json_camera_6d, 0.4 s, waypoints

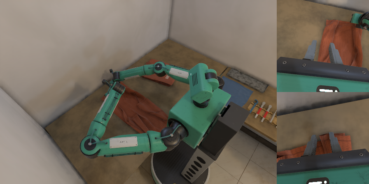R -228 -78 1623, -24 25 94, 71 -62 34, 33. L -210 23 1233, -40 20 89, 69 -58 44, 33. Base. Camera 1242, -3 -62 -78
{"right": {"position": [-0.228, -0.078, 1.623], "rotation": [-0.666, -0.746, 0.025, 0.707, -0.619, 0.343], "gripper": 0.033}, "left": {"position": [-0.210, 0.023, 1.233], "rotation": [-0.606, -0.790, -0.094, 0.687, -0.579, 0.439], "gripper": 0.033}, "base": [0.000, 0.000, 0.000]}

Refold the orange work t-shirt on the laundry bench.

{"right": {"position": [-0.228, -0.072, 1.591], "rotation": [-0.664, -0.748, 0.010, 0.702, -0.619, 0.353], "gripper": 0.033}, "left": {"position": [-0.211, 0.023, 1.233], "rotation": [-0.606, -0.790, -0.094, 0.687, -0.579, 0.438], "gripper": 0.033}, "base": [0.000, 0.000, 0.000]}
